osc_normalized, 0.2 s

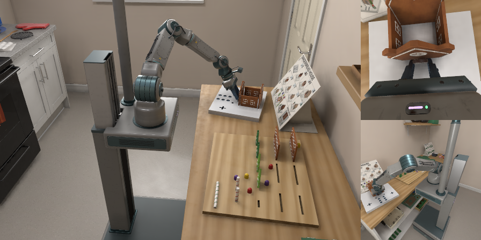R 488 429 54, 49 -11 -86, -24 -97 -1, 33. Base. Camera 359 -1272 984, -10 83 -55, 99 11 -1

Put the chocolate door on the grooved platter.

[0.001, 0.003, -0.015, 0.000, 0.000, 0.000, 0.47, 0.000, 0.000, 0.000]
